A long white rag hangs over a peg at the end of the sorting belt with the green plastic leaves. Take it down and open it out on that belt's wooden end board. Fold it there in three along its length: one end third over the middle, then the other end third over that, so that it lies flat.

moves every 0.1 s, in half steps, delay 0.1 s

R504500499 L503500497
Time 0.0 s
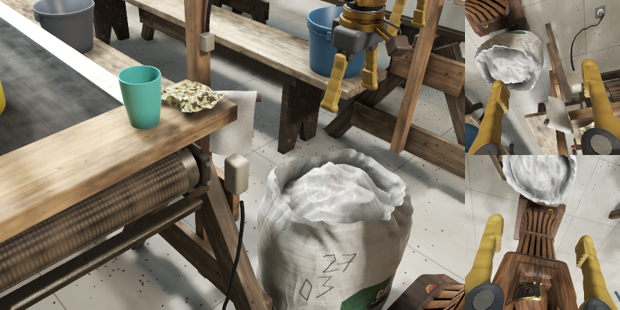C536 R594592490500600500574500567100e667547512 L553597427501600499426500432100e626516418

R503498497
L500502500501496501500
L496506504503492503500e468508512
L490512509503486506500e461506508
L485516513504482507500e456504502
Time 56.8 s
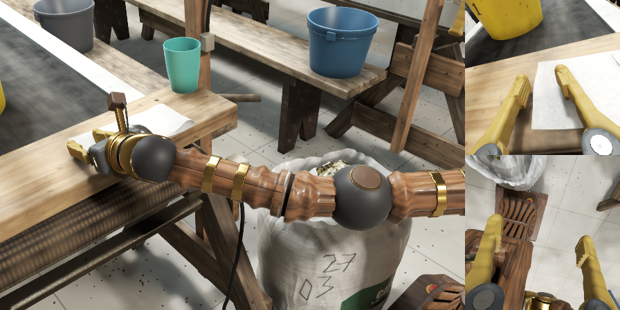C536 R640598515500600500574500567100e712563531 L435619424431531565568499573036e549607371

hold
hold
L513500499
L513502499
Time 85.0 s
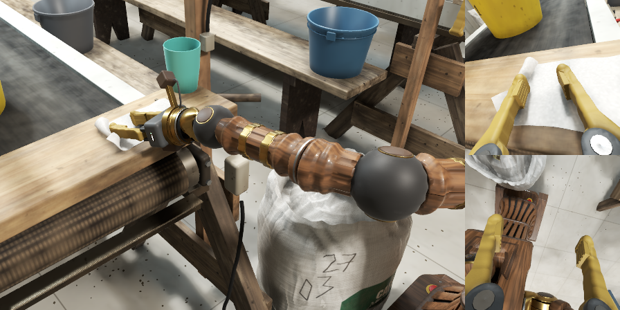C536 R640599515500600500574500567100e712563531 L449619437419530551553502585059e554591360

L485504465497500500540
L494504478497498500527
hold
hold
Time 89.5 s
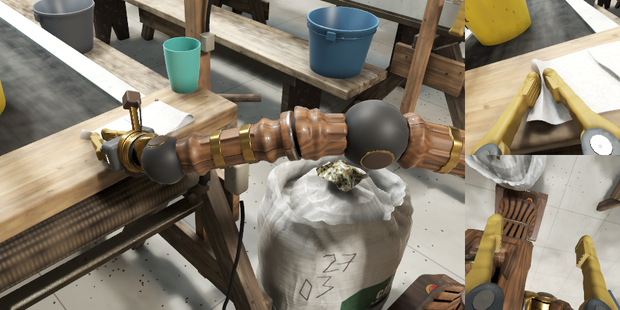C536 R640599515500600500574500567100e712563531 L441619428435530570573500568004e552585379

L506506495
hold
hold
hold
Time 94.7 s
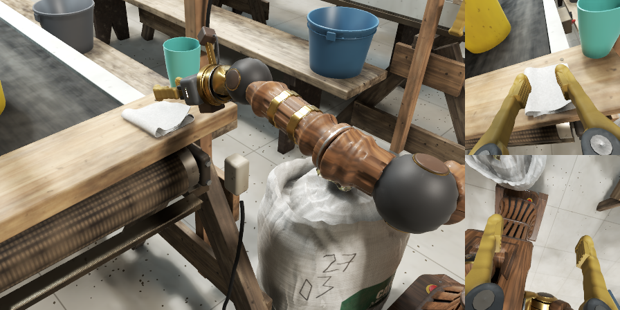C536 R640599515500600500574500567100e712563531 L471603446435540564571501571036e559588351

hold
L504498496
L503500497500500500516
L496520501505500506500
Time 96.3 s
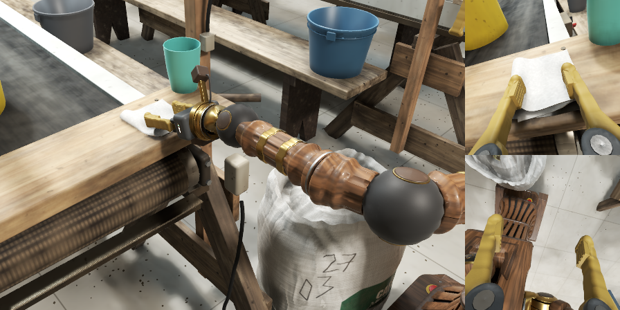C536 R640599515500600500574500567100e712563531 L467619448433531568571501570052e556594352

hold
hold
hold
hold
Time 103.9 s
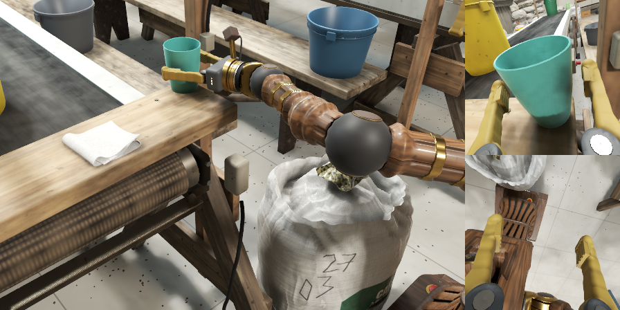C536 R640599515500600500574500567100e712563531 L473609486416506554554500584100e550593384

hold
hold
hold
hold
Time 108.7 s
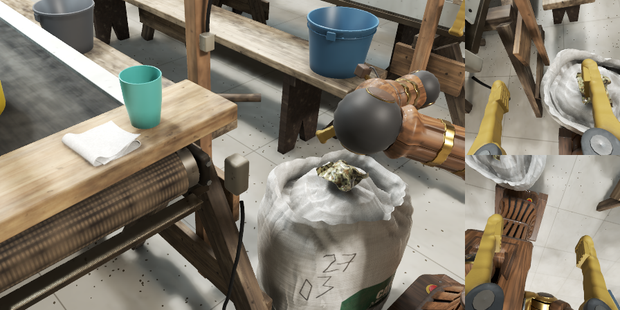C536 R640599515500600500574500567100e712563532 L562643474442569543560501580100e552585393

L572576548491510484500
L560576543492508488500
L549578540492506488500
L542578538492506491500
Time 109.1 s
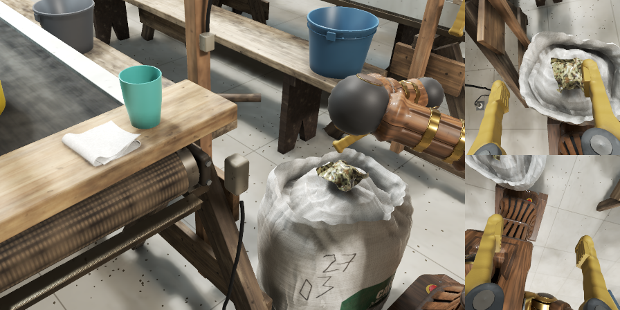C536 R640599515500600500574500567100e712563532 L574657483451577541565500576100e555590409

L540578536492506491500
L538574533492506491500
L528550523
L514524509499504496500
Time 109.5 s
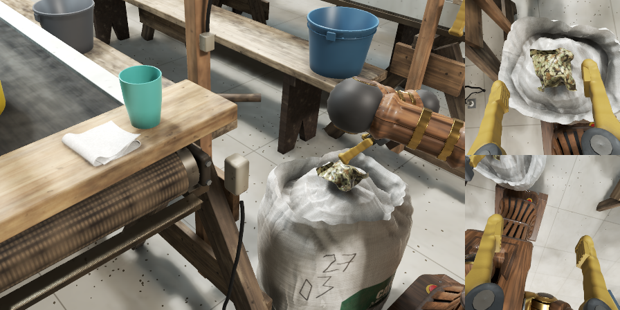C536 R640599515500600500574500567100e712563532 L581671490457581539567501574100e557597419

hold
hold
hold
L493524507
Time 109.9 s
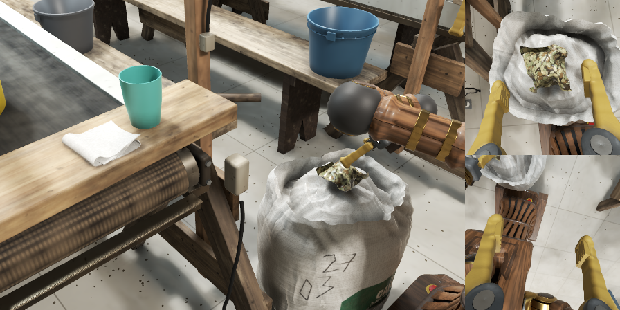C536 R640599515500600500574500567100e712563532 L582673491458582539568500573100e557598419

L485550516500498500500
L479568521
L480566520
L484560515
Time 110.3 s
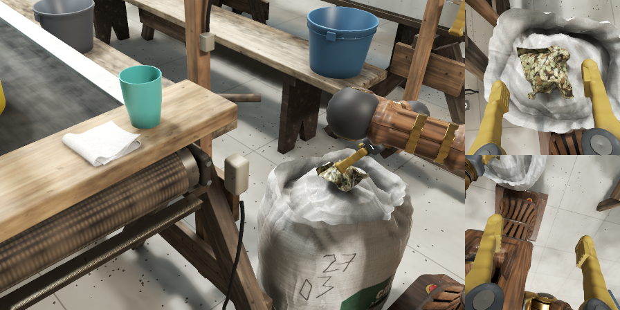C536 R640599515500600500574500567100e712563532 L579682494458582539567500574100e558604422

L487554512
L491548508
L496540504
L499526501
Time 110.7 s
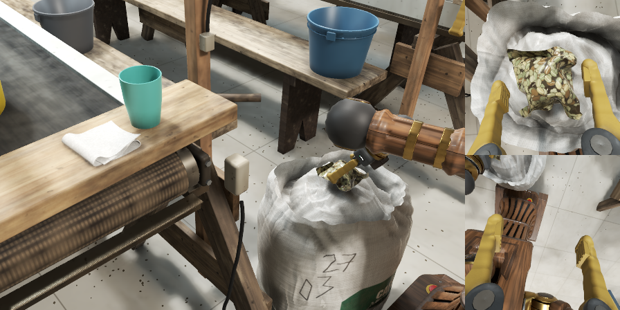C536 R640599515500600500574500567100e712563532 L576691496458582539567500574100e558610423

hold
hold
hold
hold
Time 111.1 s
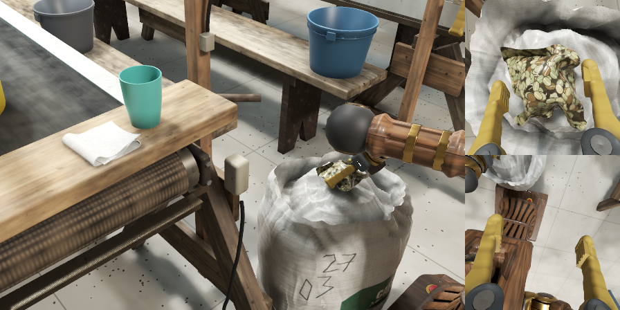C536 R640599515500600500574500567100e712563532 L576694497458582539567500574100e558611424

hold
L501502499
L501506499
L503510497499500501500
L503510497
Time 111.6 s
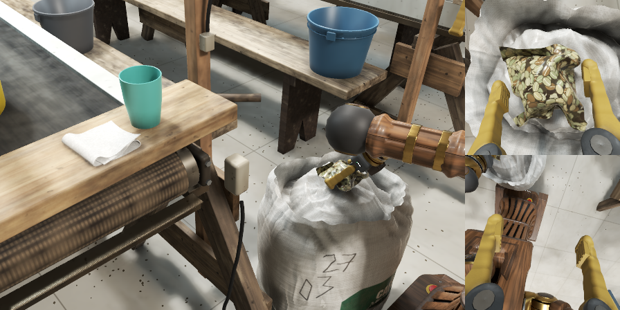C536 R640599515500600500574500567100e712563532 L576695497458582539567500574100e559611424

L503510497
L500510497
hold
hold
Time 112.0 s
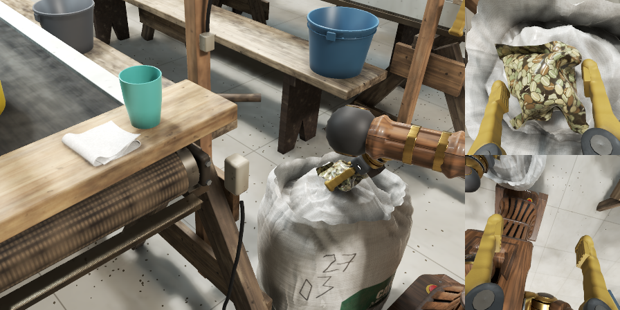C536 R640599515500600500574500567100e712563532 L576697497457582538567500574100e559613424

hold
L503498497500500500460
L503498497500500500460
L501498499500500500460
L501498499500500500490
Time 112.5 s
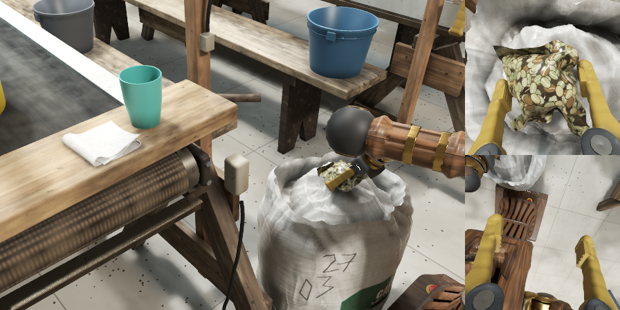C536 R640599515500600500574500567100e712563532 L576697497457582538567500574074e559612424

L501502499500500500490
L501502499500502500490
L501502499500500500490
L500502497500500500490
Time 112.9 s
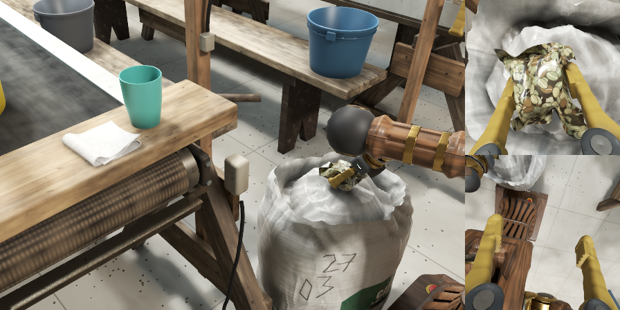C536 R640599515500600500574500567100e712563532 L576696497457582538568501574056e559612424

L501502499500500500490
L500502497500500500490
L500504497500500500490
L500504497500500500490
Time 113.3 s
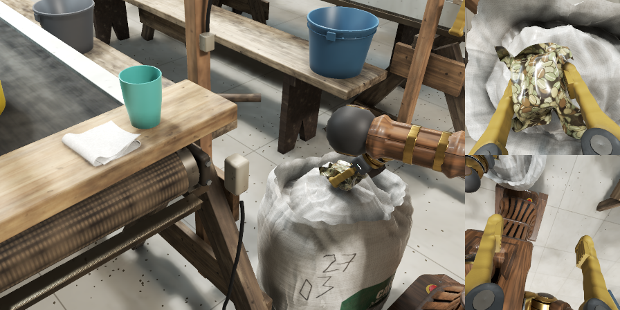C536 R640599515500600500574500567100e712563532 L576696497457582538568501574053e559612424

L500504497500500500490
hold
hold
hold
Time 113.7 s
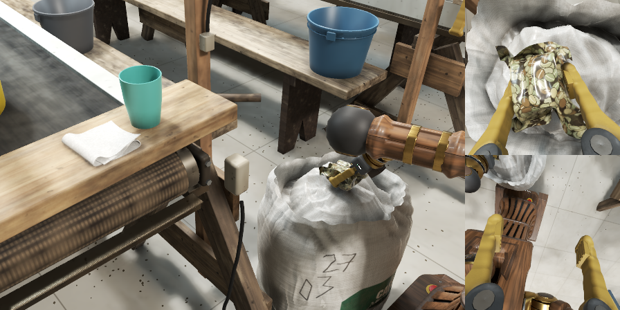C536 R640599515500600500574500567100e712563532 L576696497457582539568500574052e559612424

hold
hold
hold
hold
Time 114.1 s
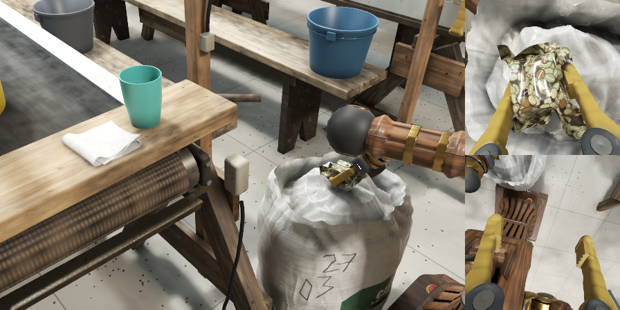C536 R640599515500600500574500567100e712563532 L576696497457582539568500574052e559612424

hold
hold
hold
hold
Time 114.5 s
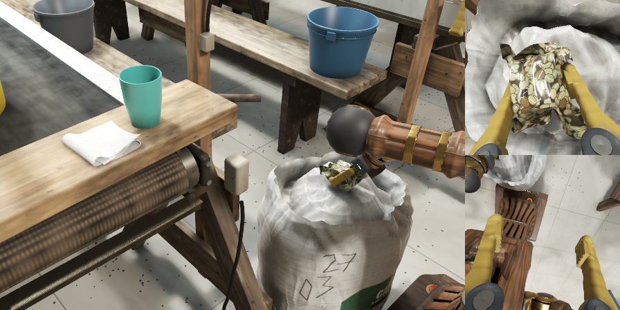C536 R640599515500600500574500567100e712563532 L576696497457582539568500574052e559612424

hold
hold
hold
hold
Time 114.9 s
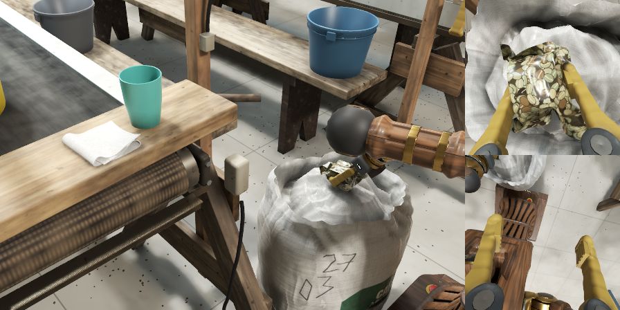C536 R640599515500600500574500567100e712563532 L576696497457582539568500574052e559612424

hold
hold
L496460487
L494418476
L493380471501500499500e477436453
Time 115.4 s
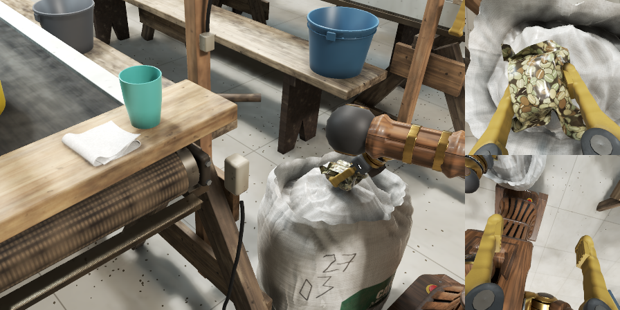C536 R640599515500600500574500567100e712563532 L575691495457582539568501574051e558608422

L493376466
L481380463
L468384459503498503500
L456388454504498504500
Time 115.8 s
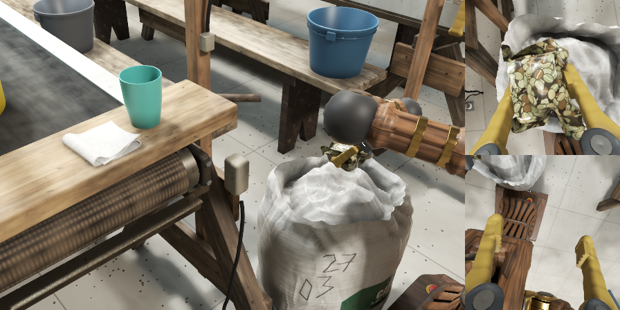C536 R640599515500600500574500567100e712564531 L572670489457582539568500574051e554596411

L446392452505496506500
L441394448507496507500
L438396448507496507490
L438398445507496507500
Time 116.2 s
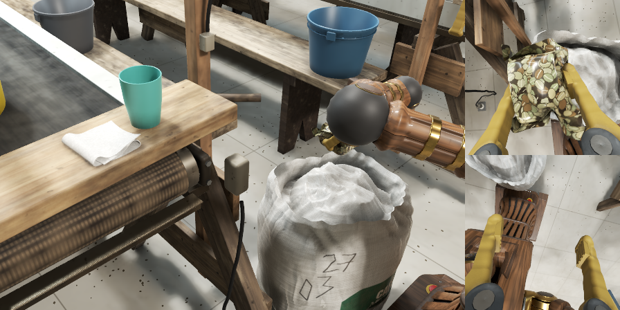C536 R640599515500600500574500567100e712564531 L562652480454578541567500574051e552587393

L436398447505496506500
L438398448507496507500
L438398448507496507500
L438398448507496507500
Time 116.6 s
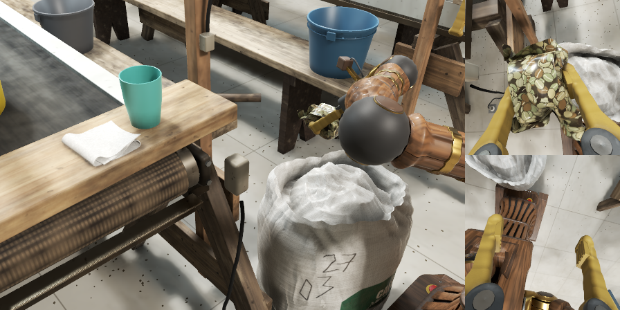C536 R640599515500600500574500567100e712564531 L550634471450575544566500575050e553583375

L436398447507496507500
L435400448507496507500
L432406454507494507500
L420422464505496506500
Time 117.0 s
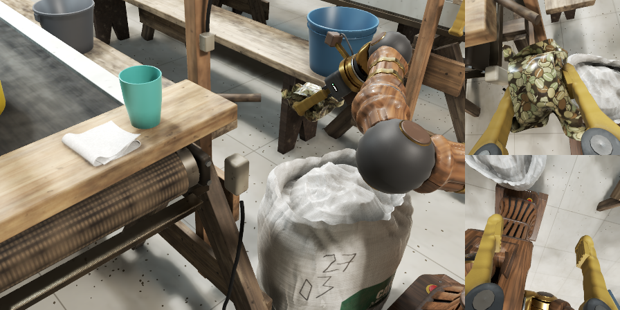C536 R640599515500600500574500567100e712564531 L538617462447571546565500576050e556584361

L408438478505496506500
L393456491505496509500
L385466501505498509500
L379474506505498509500e484508536
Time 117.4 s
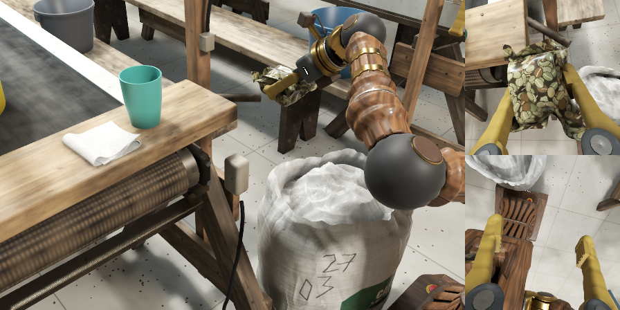C536 R640599515500600500574500567100e712564531 L520608460444568547564500577050e557585358

L378476507505498509500e483504544
L378478507505498509500
L379480509505498509500
L392488511507498507500
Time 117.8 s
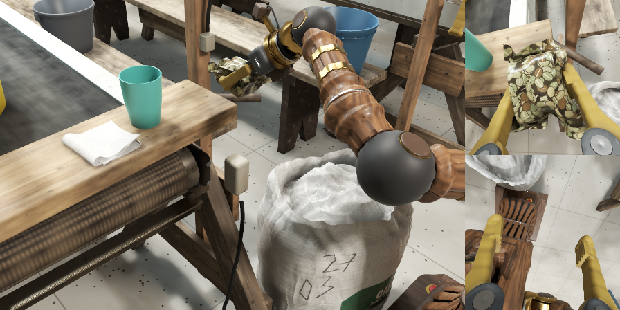C536 R640599515500600500574500567100e712563531 L498605462442565549564500577050e555586363

L407500513507500507500
L430518517
L448532520
L462544523
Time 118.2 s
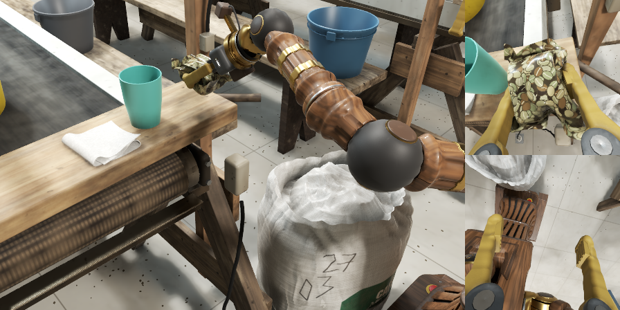C536 R640599515500600500574500567100e712563531 L483607465440562550564499577050e553586369

L472546522
L485532516
L497516508
hold
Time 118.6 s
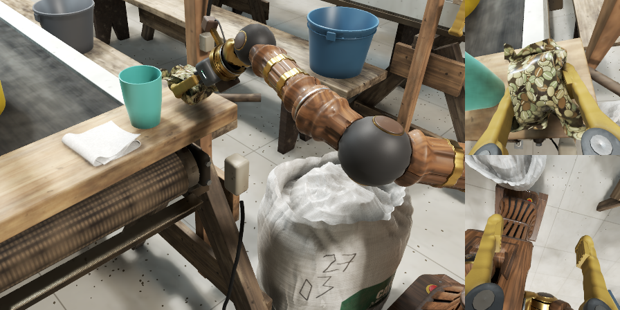C536 R640599515500600500574500567100e712563531 L478613468440562550564499577050e552588373

hold
hold
hold
hold
L506496497
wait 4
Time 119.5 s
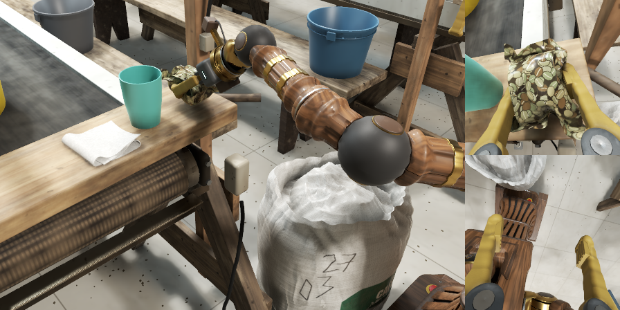C536 R640599515500600500574500567100e712563531 L478613468440562550564500577049e552588373

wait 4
L504500499
L506504497
L506510497
L506512497
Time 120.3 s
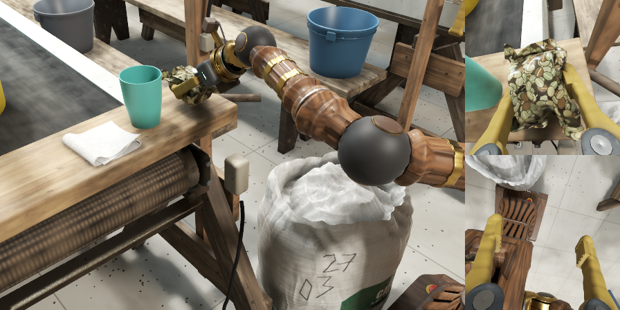C536 R640599515500600500574500567100e712563531 L479614468440562550564500577049e552588373

L504512496
L504510496
L504510496
L506510497
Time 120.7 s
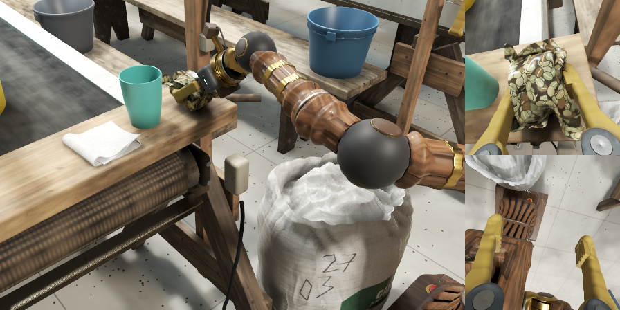C536 R640599515500600500574500567100e712563531 L479617468439562550564500577049e552589372

L506508497499500501500
L504504496
hold
L503500497500500500500
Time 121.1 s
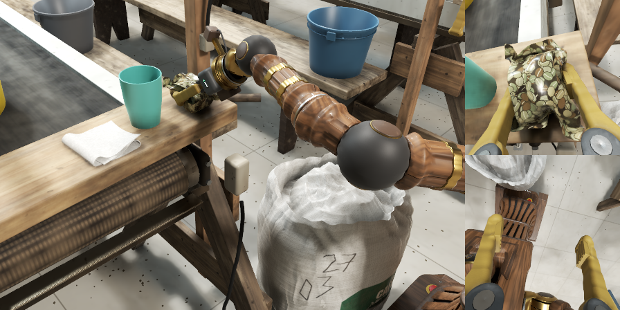C536 R640599515500600500574500567100e712563531 L479618468439562550564500577049e552589372

hold
hold
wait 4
L503500497499500501523
hold
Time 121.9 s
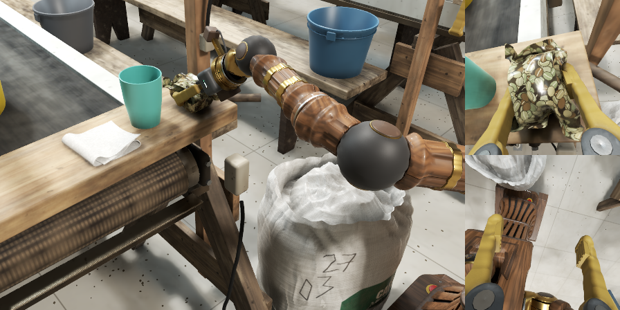C536 R640599515500600500574500567100e712563531 L479618468439562550564500577051e552589372

hold
hold
L504498496
hold
L507486493
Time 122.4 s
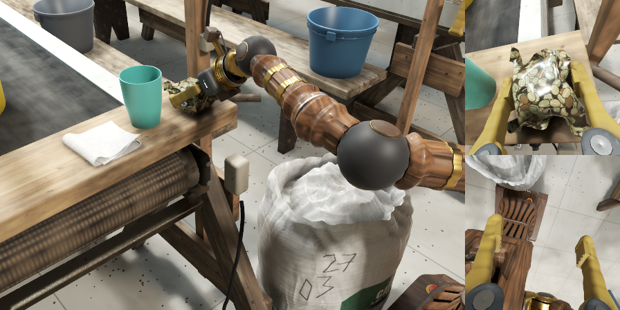C536 R640599515500600500574500567100e712563531 L479618468439562550564501577072e552589372

L516464488
L525444480
L534434475
L541436468
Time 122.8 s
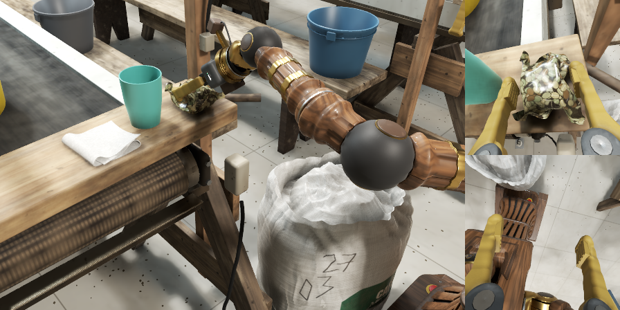C536 R640599515500600500574500567100e712563531 L482610466439561550564501577072e553587369

L553440461
L567444449
L578448441
L586450437
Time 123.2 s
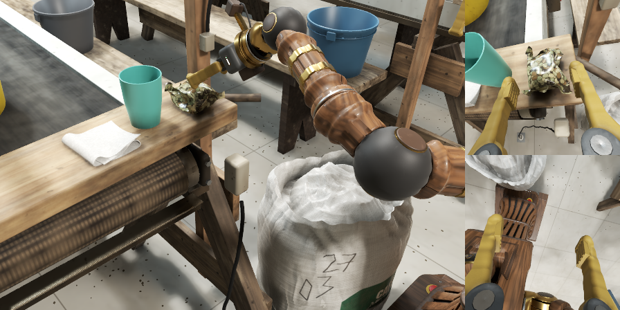C536 R640599515500600500574500567100e712563531 L493600458439561550564501577072e556586360

L587450436
L571460447
L543476467
hold
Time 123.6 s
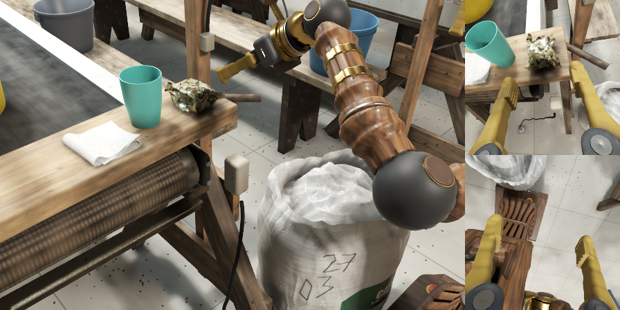C536 R640599515500600500574500567100e712563531 L505593449439561550564501577072e559588351

hold
hold
hold
hold
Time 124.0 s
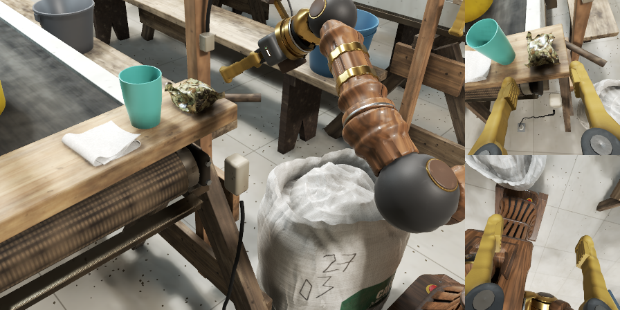C536 R640599515500600500574500567100e712563531 L505593448439562550564501577072e559588351

hold
hold
hold
hold
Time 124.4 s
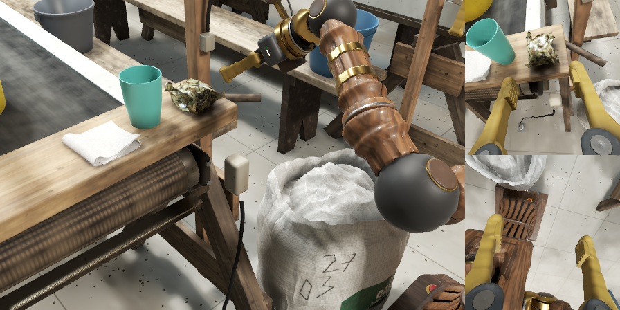C536 R640599515500600500574500567100e712563531 L505593448439562550564501577072e559588351

done
